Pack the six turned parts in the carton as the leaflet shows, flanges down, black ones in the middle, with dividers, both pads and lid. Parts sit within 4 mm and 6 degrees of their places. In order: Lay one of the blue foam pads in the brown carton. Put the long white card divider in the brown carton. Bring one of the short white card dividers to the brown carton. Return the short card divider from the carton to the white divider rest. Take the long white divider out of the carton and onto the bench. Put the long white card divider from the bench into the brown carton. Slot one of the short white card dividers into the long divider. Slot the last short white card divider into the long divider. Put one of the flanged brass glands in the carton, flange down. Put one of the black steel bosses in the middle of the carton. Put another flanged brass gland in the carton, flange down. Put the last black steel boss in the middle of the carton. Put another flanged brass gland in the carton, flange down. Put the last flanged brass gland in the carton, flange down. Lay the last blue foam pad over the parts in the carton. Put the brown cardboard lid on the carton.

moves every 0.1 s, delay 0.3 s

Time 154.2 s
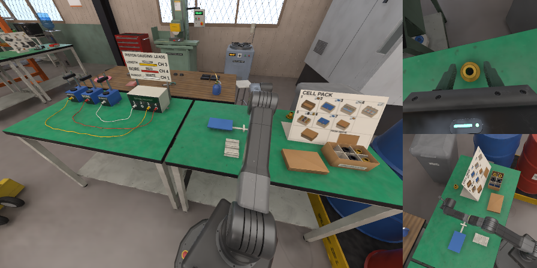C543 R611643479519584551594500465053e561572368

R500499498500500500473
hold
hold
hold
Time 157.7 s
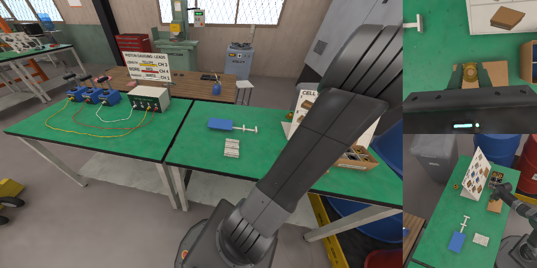C543 R639618367501590543598507484026e568520302

R549505488504501496500
R547505490504501495500
R542505492504500495500
R531503494503500497500
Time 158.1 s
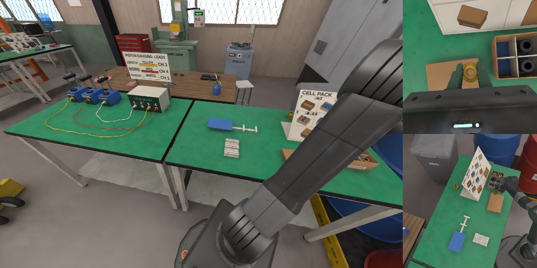C543 R662622361505587549598504482026e581526303

R520501496502500498500
R508499498501500498500
R501499499
hold
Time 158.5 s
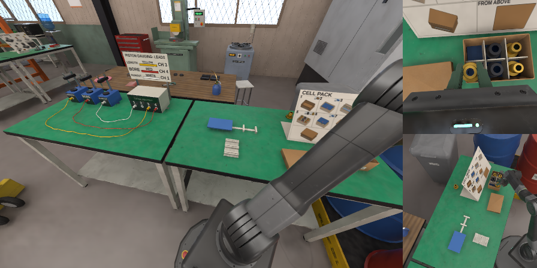C543 R675624358509585553598501482026e591531303

hold
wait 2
R497498501
hold
hold
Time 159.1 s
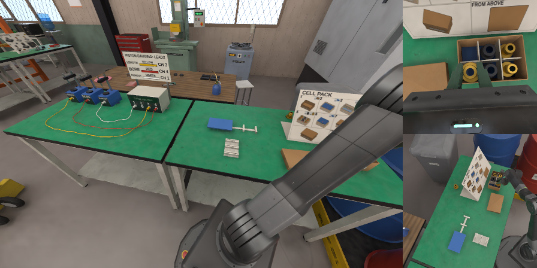C543 R677624358510584553598500482026e591532303

hold
R499500501499500500500
R499502501497500501500
R499507501
R499510500499500500500
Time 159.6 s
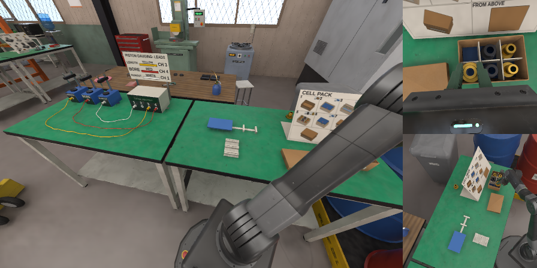C543 R677624359510585552598500482026e591532303

R498512500
R498512500
R499515499
R499516499
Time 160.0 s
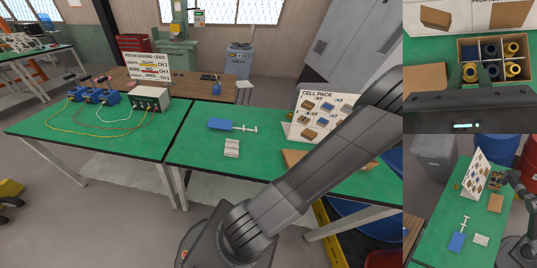C543 R677629359509586550598500482026e593533305

R498513499
R498508500
R499503500
hold
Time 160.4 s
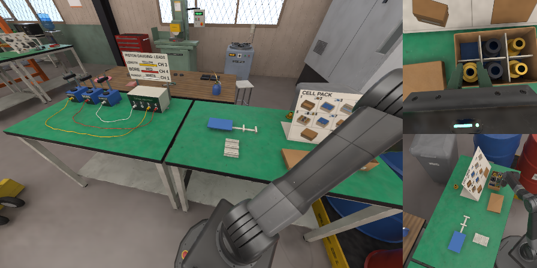C543 R677635359509586550598500482026e595536306

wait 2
R499499499500500500515
R499499499500500500506
R498499500
hold
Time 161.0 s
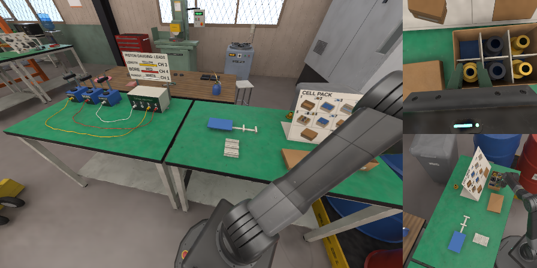C543 R677637359509586550598500482026e596536306

hold
hold
hold
hold
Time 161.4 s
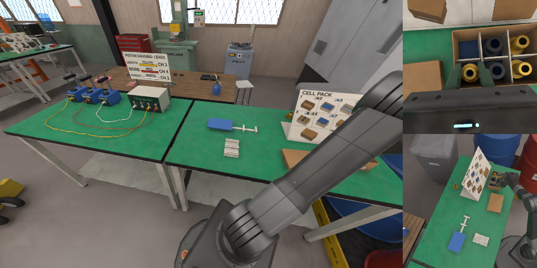C543 R677637359509586550598500482032e596536306

R499491500
R499483500
R499477499
R499476499
R499479500
R498485500
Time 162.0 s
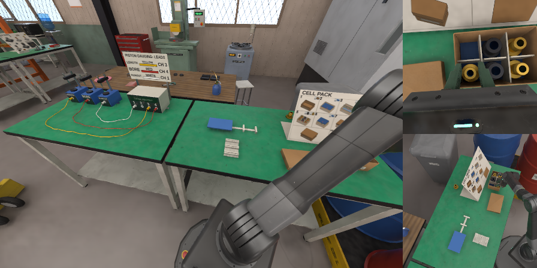C543 R677631359509586550598500482032e594534305

R498492500
R499497500
R499499500
hold
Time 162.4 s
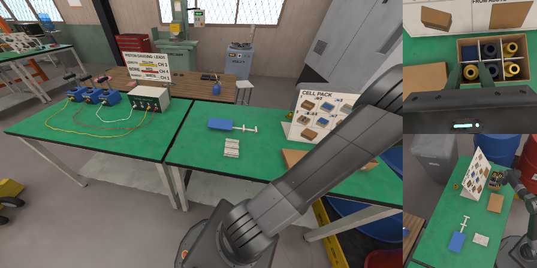C543 R677625359509586550598500482032e591532304

B501500500
B509496500
B523490500
B536485500
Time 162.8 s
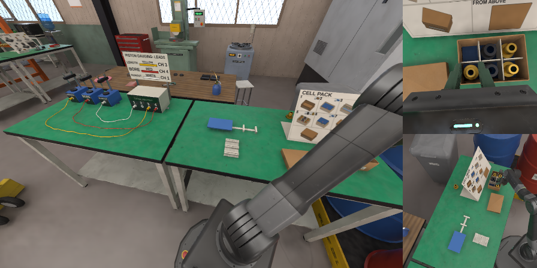C543 R677624359509586550598500482032e591532304

B544482500
B544482500
B537485499
B525490499
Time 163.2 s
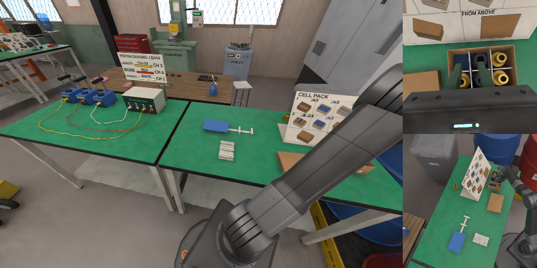C543 R677625359509586550598500482032e589532303

hold
hold
R495498499 B500500500
R489501502498502503500
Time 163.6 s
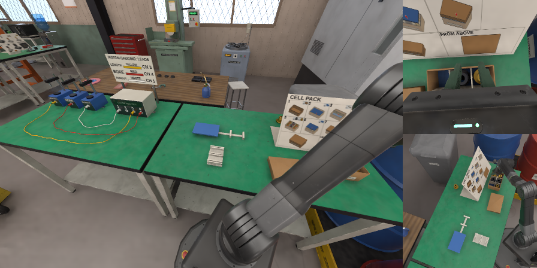C543 R676625358509586550598500482032e590532303

R479502505495505506521
R463500506492507508500
R451499506490509509500
R447500507489511509500
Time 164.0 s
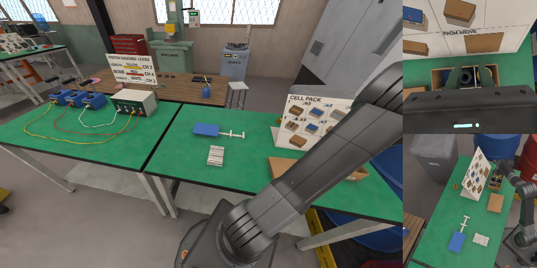C543 R672625360507588547598504478032e588531305

R446501508488511508500
R446501509487510507500
R447500511487509505500
R449500513488509503500
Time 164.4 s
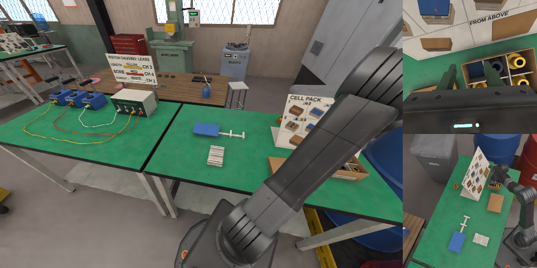C543 R650625363501595531592511462053e576525307

R450500515489509501500
R451500517489508499500
R452499520490507497500
R454499523491507495500
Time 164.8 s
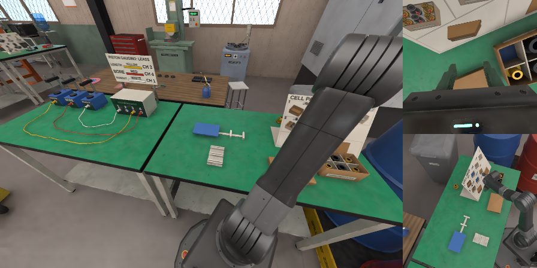C543 R625626369500599511584505446053e564522310

R456499525492508494500
R460500530494508492500
R465500535496509490500
R474499541499511489500
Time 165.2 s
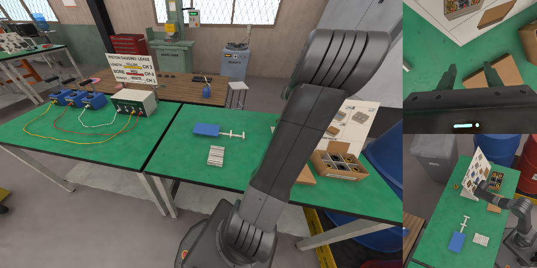C543 R607626378508600498578492438053e554521316

R484499547502513488500
R494499550505516487500
R502499552508518487500
R508499552510519487500
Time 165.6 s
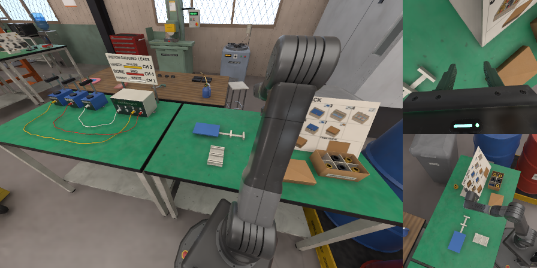C543 R595625400526596492561477424053e548526327

R512500551511519487500
R513502550512519487500
R513504548514519488500
R514510545514519488500
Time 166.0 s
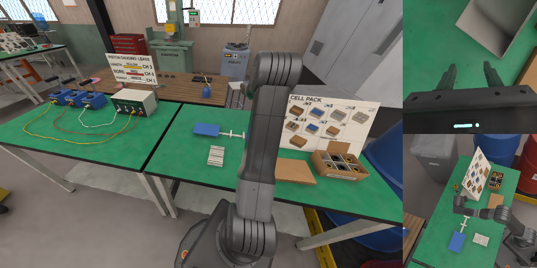C543 R598625420541591495536479409053e546537343

R515514541513518489500
R520514530510513491500
R526510517507508494500
R531505506504504497500
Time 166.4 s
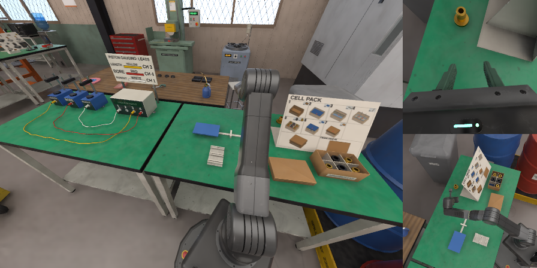C543 R603630441556583497505493400053e546553359

R533503499502501499500
R534501496
R533501496
R533502497
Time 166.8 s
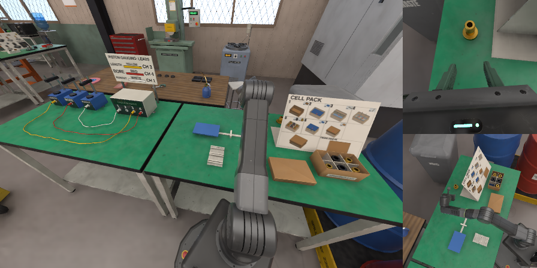C543 R618633445560580498497500400053e552561363

R533502497
R532501497
R531501497
R526501497
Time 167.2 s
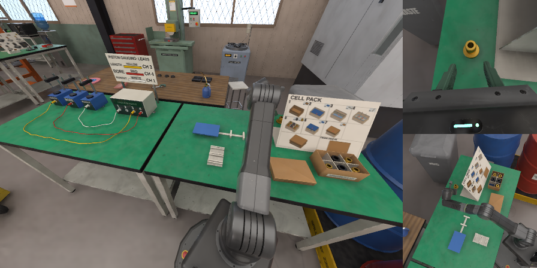C543 R630634445560580498497500400053e560565364

R519501497
R510499498
hold
R500499499
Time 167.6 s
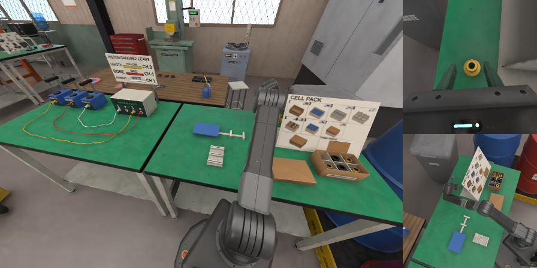C543 R642635444560580498497500400053e566569365

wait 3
R500499498
R501499498
R501499498
hold
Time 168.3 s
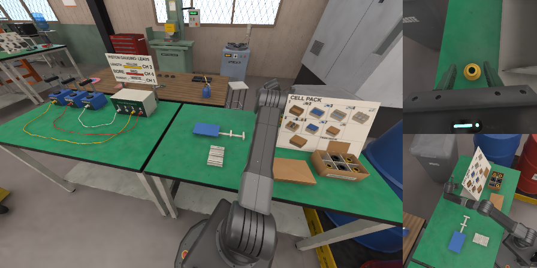C543 R643635444560580498497500400053e566570365

hold
R500504497
R501509496
R501511497
R501511499
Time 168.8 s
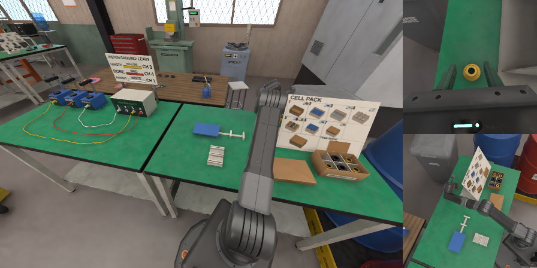C543 R643636443560580498497500400053e566570365

R500510499
R500507499
R500503499
hold
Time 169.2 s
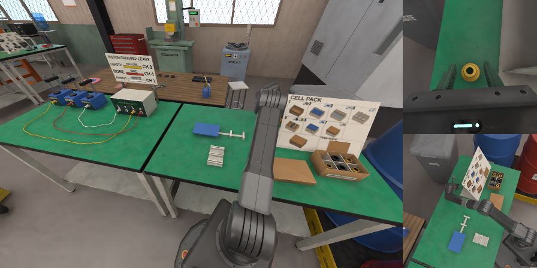C543 R643641443560580498497500400053e567571365

hold
R500499498500500500460
R500499498500500500460
R500499499500500500460
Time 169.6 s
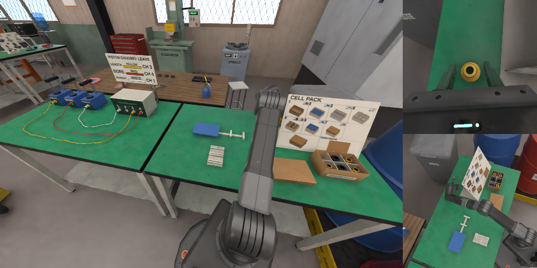C543 R643642443560580498497500400053e567572366

hold
R499499499500500500460
R499499499500500500474
hold
R500499499
hold
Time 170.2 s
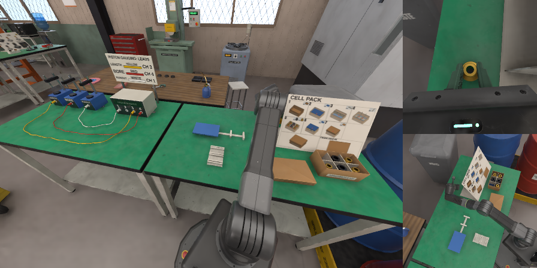C543 R643642443560580498497500400026e567572366

hold
R499488499
R496479499
R484477500
R470482501
R461486502
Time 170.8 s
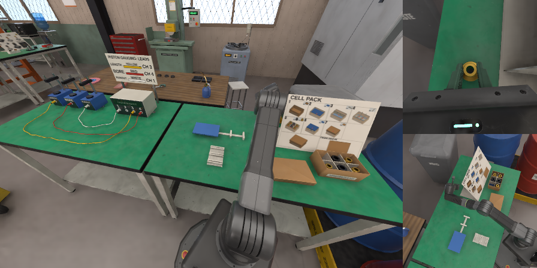C543 R642637443560580498497500400026e566570365

R459491502
R458493502
R458493501
R459490497
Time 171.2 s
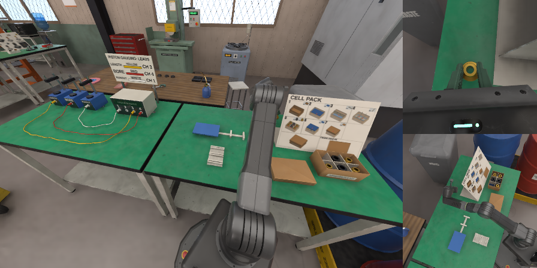C543 R625633444560580498497500400026e558563363

R461489490
R469485476
R478481462
R485479454
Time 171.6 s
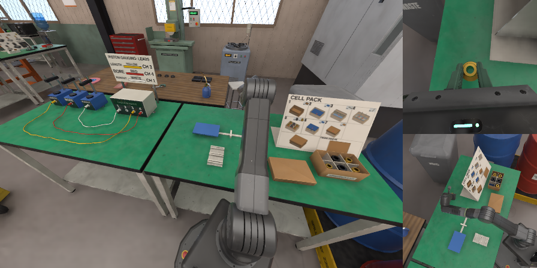C543 R609629443560580498497500400026e548555360

R488479451
R490479451
R490479452499499501500
R490479454497493505500
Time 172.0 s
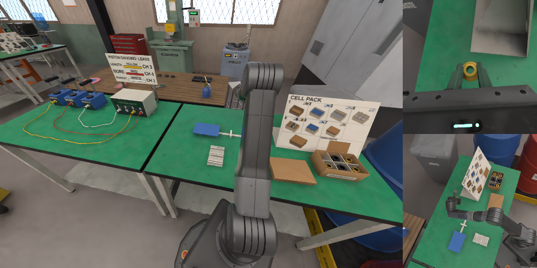C543 R601621425560580498497500400026e544538345

R490479458495487509500
R492482462493482511500
R495487465493480513500
R501493465493479513500
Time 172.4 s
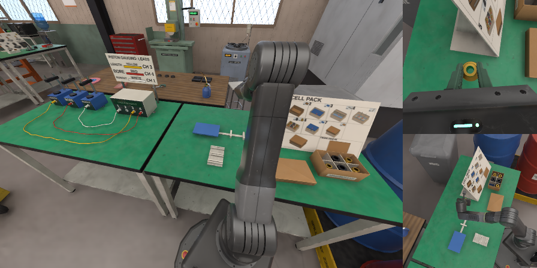C543 R596612403553585502512495401026e541524325

R507497465494478513500
R517502466496478513500
R528506468498479513500
R536509472501479511500
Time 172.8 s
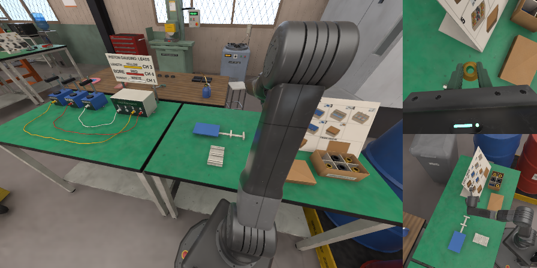C543 R598610388533594508545492411026e543517309

R541509476504479509500
R542509477507479506500
R543509477509480503500
R543508477511480500500
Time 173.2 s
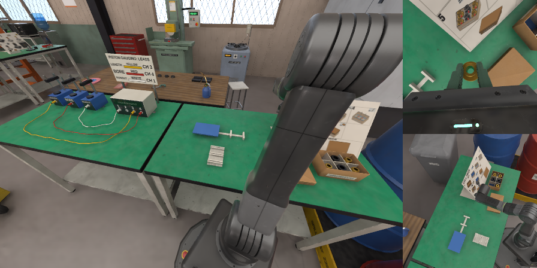C543 R614614377513597519571504430026e550516303

R544508477512481497500
R544508477513482494500
R544507478513482491500
R542506479512484488500
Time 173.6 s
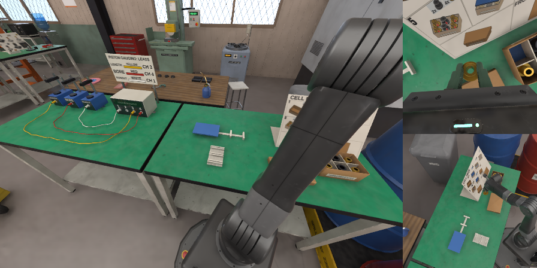C543 R631618368505593536587514452026e561518301

R537506480511487487500
R528504485508491489500
R518502490505494493500
R507500495502497496500
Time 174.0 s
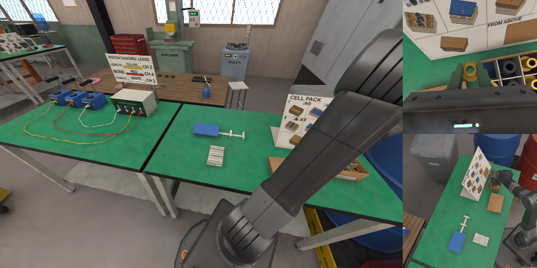C543 R650622360509583555597506476026e572521298

R501499498
hold
hold
hold
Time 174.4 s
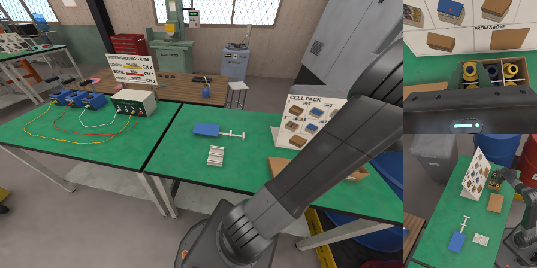C543 R655623357511580559598500482026e576522297

hold
R498498500
R497498500
hold
R498498500501500500500
hold
R499499499
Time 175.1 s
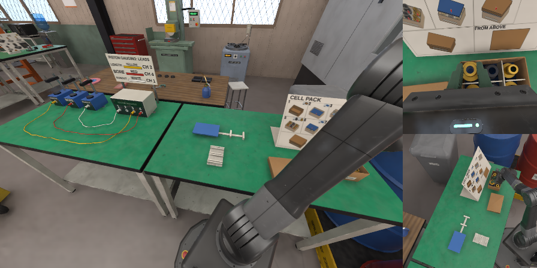C543 R654623357511580559598500482026e575522297

R499502499
R499507498
R500512498
R500514499
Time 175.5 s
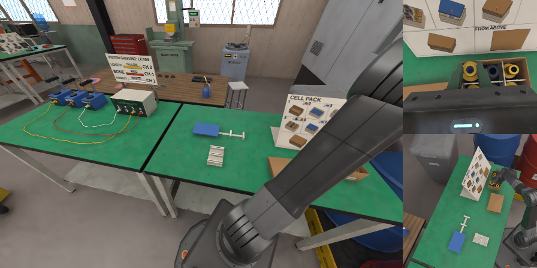C543 R654623357511579560598500482026e576522297

R499515500
R498518500
R498517499
R499513499
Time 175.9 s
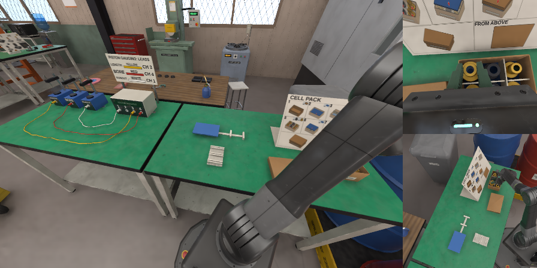C543 R655630357511579560598500482026e579524299

R499507499
hold
hold
hold
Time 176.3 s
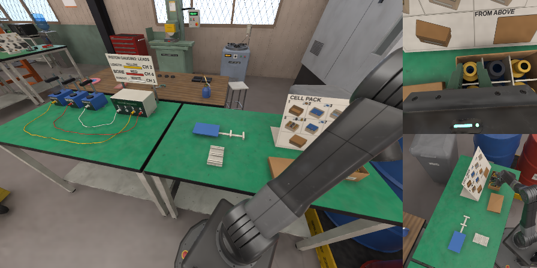C543 R655636357511579560598500482026e582526300

R499500500500500500515
R499500500500500500506
hold
hold
hold
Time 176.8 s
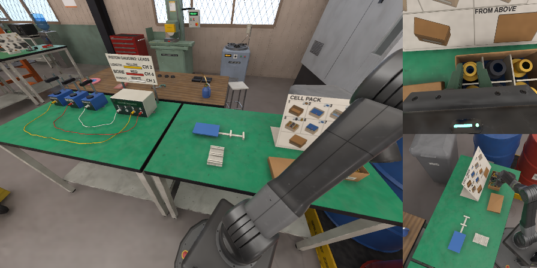C543 R655637357511580560598500482026e583526301

hold
hold
hold
hold
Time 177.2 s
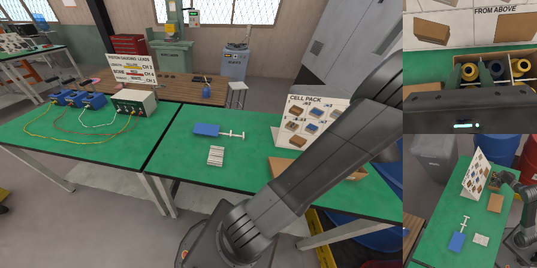C543 R655637357511580560598500482032e583526301

hold
R498488499
R498477499500500500494
R493471500500501500500
R486472502499504502500
R470481505498509504500
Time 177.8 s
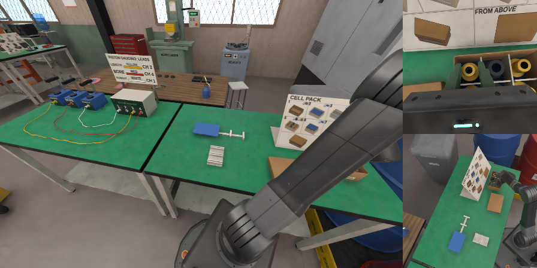C543 R654632357511580560598500482032e580524299

R455493508497513506500
R448499509497515506500
R447500509498514506500
R448500509499513505500
